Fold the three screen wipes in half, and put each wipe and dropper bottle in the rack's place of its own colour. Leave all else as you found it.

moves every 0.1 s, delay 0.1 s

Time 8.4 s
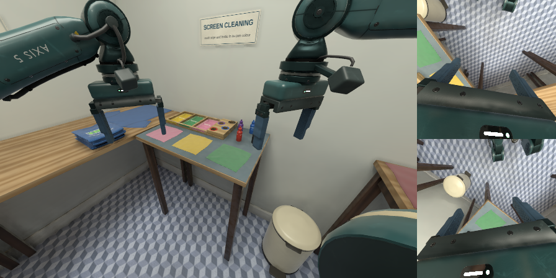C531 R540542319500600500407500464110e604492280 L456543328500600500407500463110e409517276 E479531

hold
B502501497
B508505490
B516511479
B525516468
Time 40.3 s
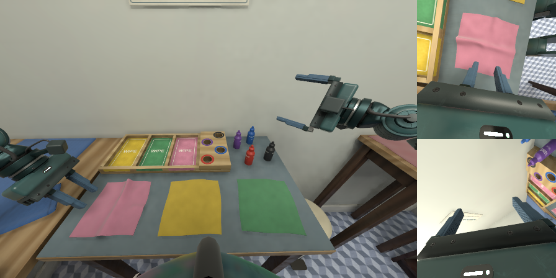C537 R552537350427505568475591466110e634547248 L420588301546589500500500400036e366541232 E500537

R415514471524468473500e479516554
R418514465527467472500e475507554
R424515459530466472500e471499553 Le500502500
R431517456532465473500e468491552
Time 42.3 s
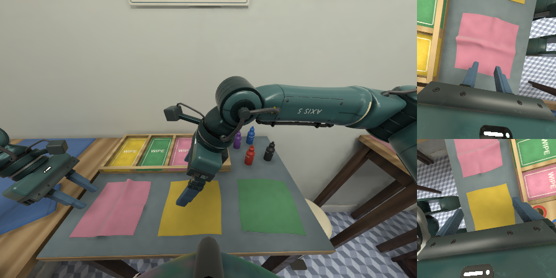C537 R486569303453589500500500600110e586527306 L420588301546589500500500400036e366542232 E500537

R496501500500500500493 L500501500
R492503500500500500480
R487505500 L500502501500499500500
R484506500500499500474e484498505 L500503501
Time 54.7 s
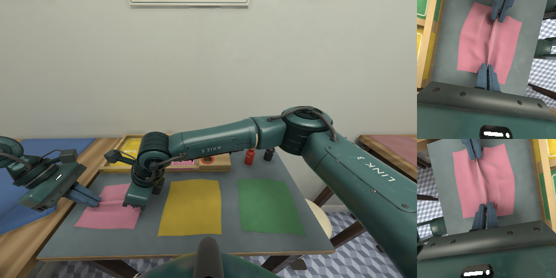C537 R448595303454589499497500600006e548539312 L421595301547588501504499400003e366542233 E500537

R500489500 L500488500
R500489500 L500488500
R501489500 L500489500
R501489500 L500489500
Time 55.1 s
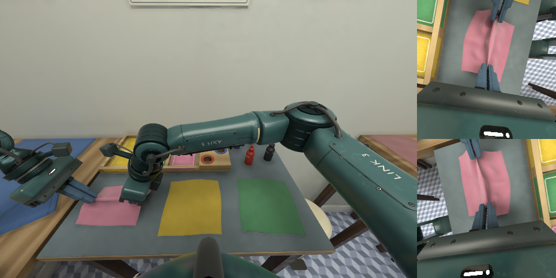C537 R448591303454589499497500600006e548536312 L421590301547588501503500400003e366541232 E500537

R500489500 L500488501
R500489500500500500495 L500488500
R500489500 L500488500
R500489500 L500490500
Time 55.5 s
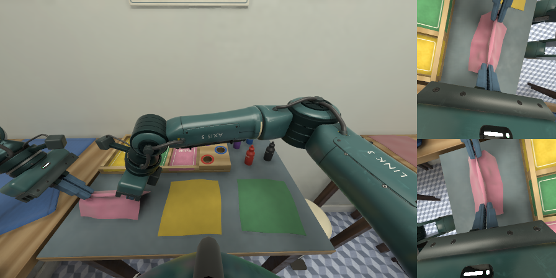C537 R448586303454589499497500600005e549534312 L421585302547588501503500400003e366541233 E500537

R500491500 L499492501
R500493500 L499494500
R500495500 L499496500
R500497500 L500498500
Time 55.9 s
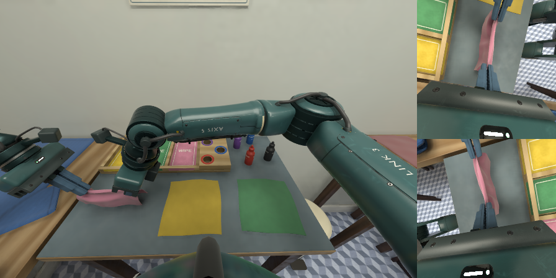C537 R448581303454589499497500600003e549532312 L421580302547588501503500400003e366541233 E500537

L500499500
hold
hold
hold
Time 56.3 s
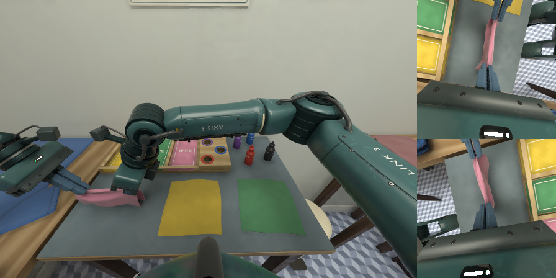C537 R448580303454589499497500600003e549532312 L421580302547588501503500400003e366541233 E500537

hold
hold
hold
hold
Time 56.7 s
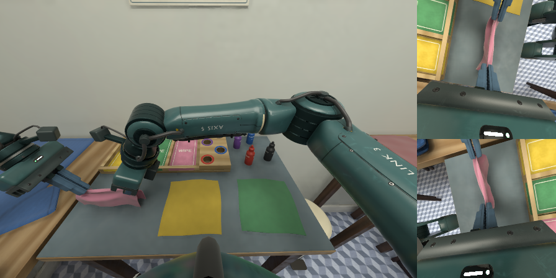C537 R448580303454589499497500600003e549532312 L421580301547588501503500400003e366541233 E500537

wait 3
R500501499 L500501499
R500502497 L500502497
R500503495500501500500 L500503495500500501500
R500503493 L500504494
R500504492 L501505493500501500500
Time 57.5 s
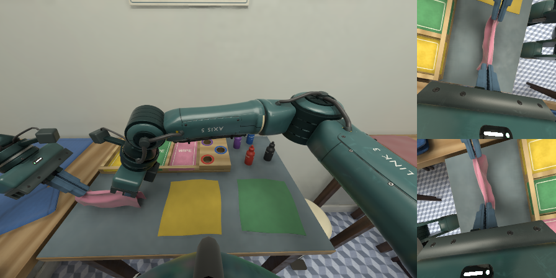C537 R448581301454589499497500600003e548532312 L421581300546589501503500400003e366541232 E500537

R500504491 L501505492
R499505491 L501506491
R499506492 L501507491
R500507492 L500507492
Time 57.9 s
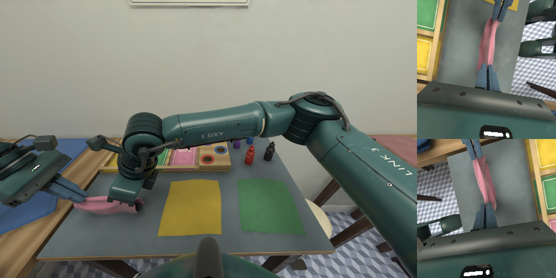C537 R448583298454589499498500600003e548532312 L421583297546589501502500400003e366542229 E500537

R500507492 L500507492
R500508493 L500507493
R501508493 L500508493
R501507493 L500508493
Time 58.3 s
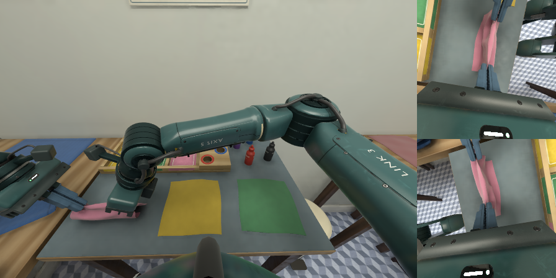C537 R448586295454589499498500600003e547533312 L421586294546589501502500400003e366542225 E500537

R501507493 L500508493
R500508493 L499508493
R499508493 L500508493
R500507492 L500507492e502505492
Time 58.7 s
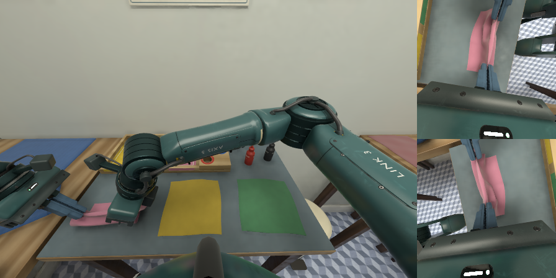C537 R449589292454589499498500600003e546534312 L421589291546589501502500400003e367543222 E500537

R500507493 L500507492
R500507493 L500507493
R500507492 L500508493
R501507493 L500507493
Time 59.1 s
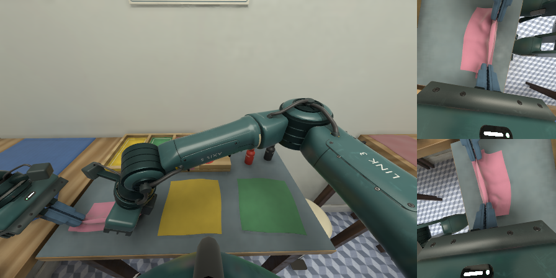C537 R448592289454589499498500600003e545535312 L421592288546589501502500400003e367544218 E500537

R501506495 L500506494
R500505496 L500505495
R499504497 L499504496
hold
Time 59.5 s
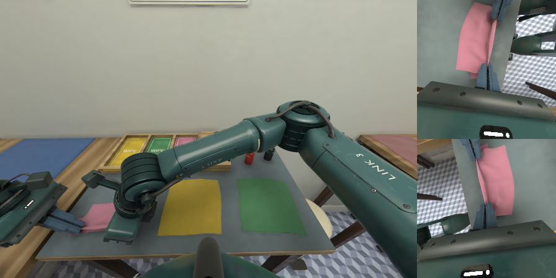C537 R449594286454589499498500600003e545536312 L421594285546589501502500400003e368544215 E500537

hold
hold
R500498501 L500498501
R500496501 L500496501
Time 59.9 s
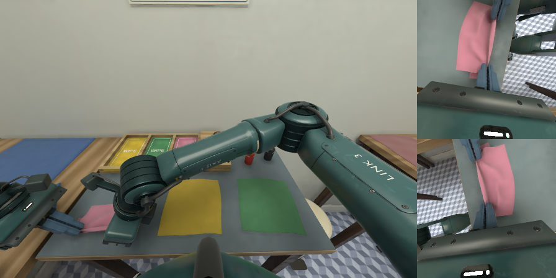C537 R448595286453589499498500600003e544536312 L421595284546589501502500400003e368544215 E500537

R500494501500501500500 L500494501
R499492500 L500492501
R499489501 L500489501
R499488501e499490499 L500488501
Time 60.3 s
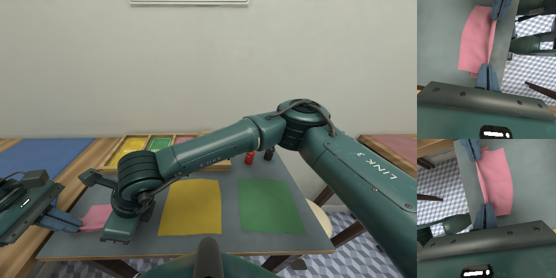C537 R448592286453589499499500600003e544535311 L421593285546589501502500400003e368544215 E500537

R500488501 L500488502499501500500
R500488501 L500487502
R501487501 L500487503
R500486501 L501486503
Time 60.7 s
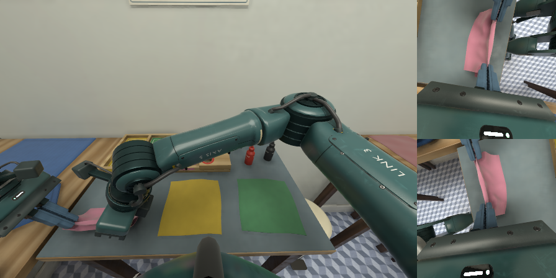C537 R448588286454589499499500600003e545532311 L421588286546589500501499400003e368544217 E500537

R500485502 L501485502
R500485503 L500485502
R500486503 L500486503
R499489503 L500489505
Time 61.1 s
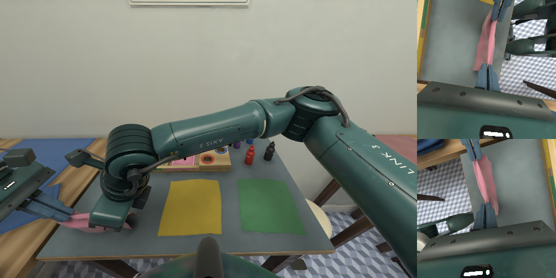C537 R448581287454589499499500600003e545529311 L421581287546589500501499400003e367543219 E500537

R500494505 L500494505
R501498507 L500498507
R500502510500501500500 L500502509
R500505512 L500505511
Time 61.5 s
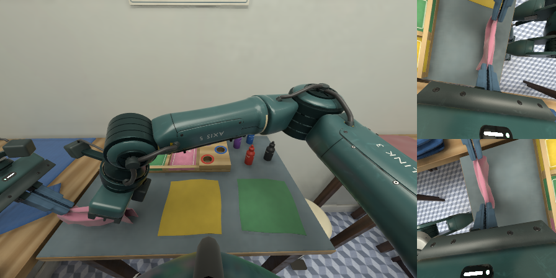C537 R448578289454589499499500600003e546528311 L421578289546589500501499400003e367543222 E500537

R500507512 L500506511
R500507511 L499507511
R500508509 L499508510
R500509508 L499510509
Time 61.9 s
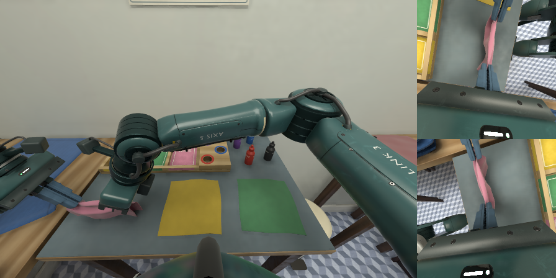C537 R448581295454589500499500600003e547530311 L421581294546589500501499400003e366542226 E500537

R500509509 L500509509
R500507510 L500508509
R500505510 L500506509
R500504510 L500505510
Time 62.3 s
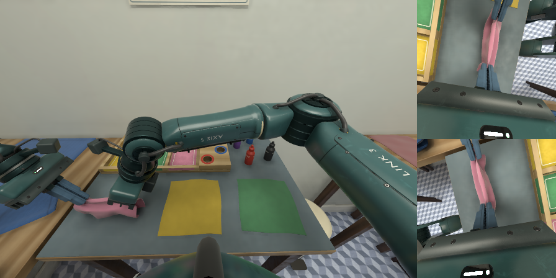C537 R448584299454589500499500600003e548533312 L421585298546589499501499400003e366541230 E500537

R500504512 L501503512
R500504513 L501503512
R500503513 L500503512
R500503512 L499503512
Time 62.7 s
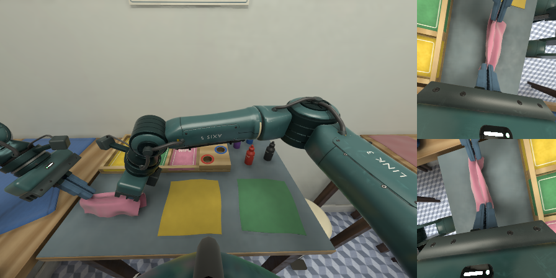C537 R448586304454589500499500600003e548534312 L421586303546589499501499400003e366541234 E500537

R500503512 L499503512
R500504511 L500504512
R500505511 L500505511
R501506510 L500506511
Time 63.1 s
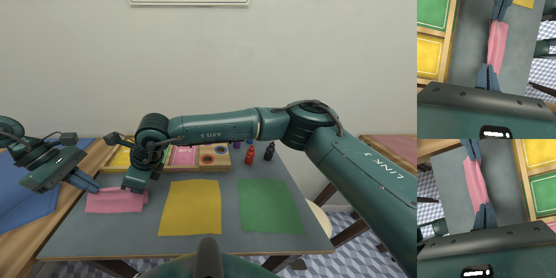C537 R448588309454589500499500600003e549536312 L421588308546589500501499400003e366540239 E500537

R501507510 L500506511
R500507510 L500507511
R500507510 L500507510
R500507510 L500507510
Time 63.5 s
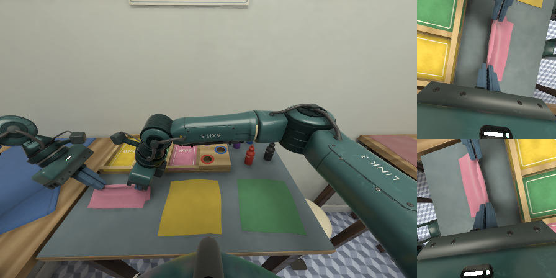C537 R448591313454589500499500600003e549538312 L421591313546589500501499400003e366540244 E500537

R500507511 L500507510
R500506511 L499507510e501497509
R499506509 L500507509
R499506508 L500506508
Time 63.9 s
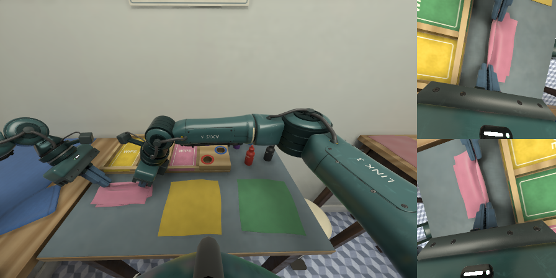C537 R448594317454589500499500600003e549541312 L421594317546589499501499400003e367541248 E500537

R500506506 L500505506
R500503504 L500503504
hold
hold
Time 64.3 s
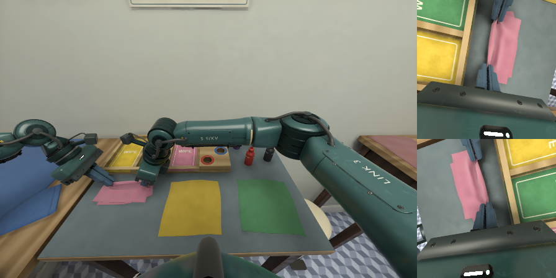C537 R448596320453588500499500600003e548542312 L421596319546589500501499400003e367541250 E500537

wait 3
L501501500
hold
L500501500500500500505
L500500500
L500500500500500500505
hold
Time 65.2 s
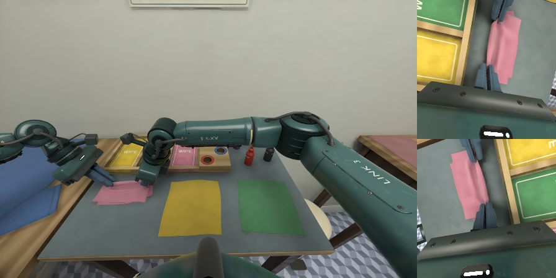C537 R448596320453589500499500600003e548542312 L421597319546589500501499400005e367541250 E500537

L500501500
hold
L501502500500500500505
hold
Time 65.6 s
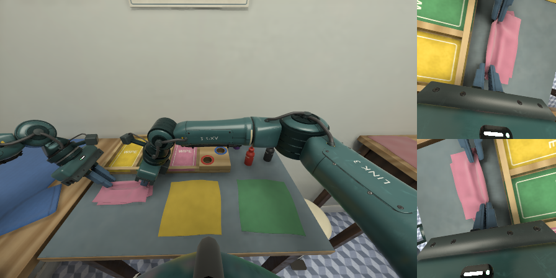C537 R448596320453589500499500600003e548542312 L421597319546589500501499400010e367541250 E500537

L501501500
L501501500
hold
L500501501
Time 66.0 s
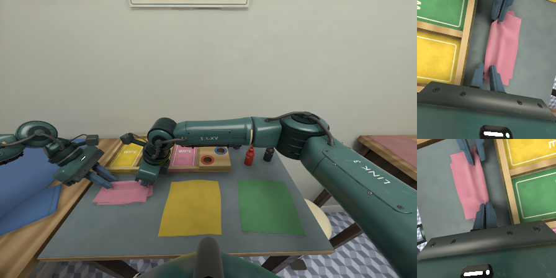C537 R448596320453589500499500600003e548542312 L422597319546589500501499400015e367541251 E500537

L500501501
L501502500
hold
L501502500
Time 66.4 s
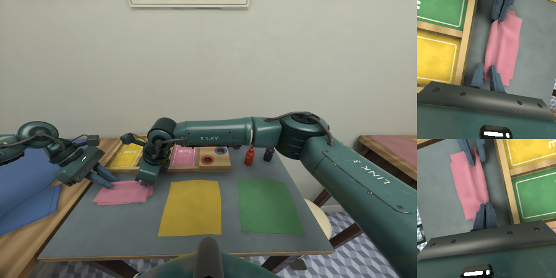C537 R448596320453589500499500600003e548542312 L422598319546589500501499400015e367541251 E500537

hold
L500501500
L500501500500500500504
hold
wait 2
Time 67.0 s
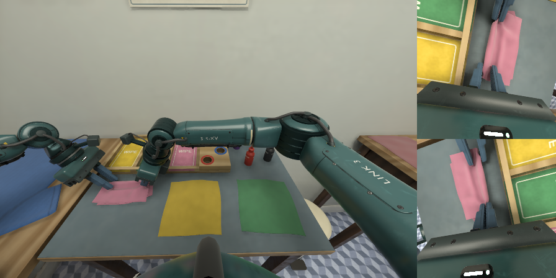C537 R448596320453589500499500600003e548542312 L422598319546589500501499400019e367541251 E500537

L500501500500500500505
hold
hold
L500502500
hold
hold
L500501499
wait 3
R500501501500500500515
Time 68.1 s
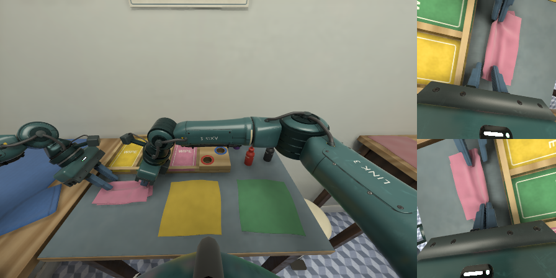C537 R448596320453589500499500600003e548542312 L422598319546589500501499400024e367541251 E500537

R500500500500500500521
R500498500
R500496500500500500513 L500501500
R501495500
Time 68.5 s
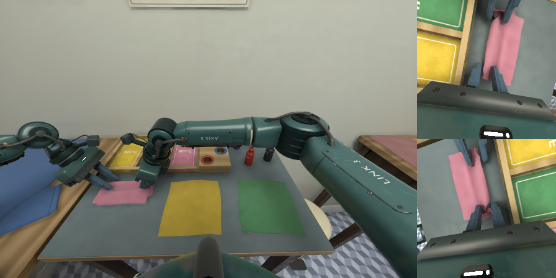C537 R448596320454589500499500600024e548542312 L422598319546589500501499400024e367541251 E500537

R500495499500500500503
R500495499
R500496498
R501496498
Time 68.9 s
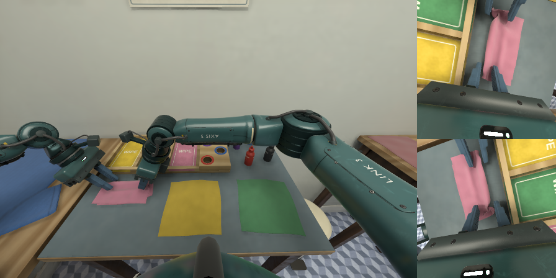C537 R448594319454589500499500600033e548541312 L422598319546589500501499400024e367541251 E500537

hold
R501498499
R501499499500500500505
hold
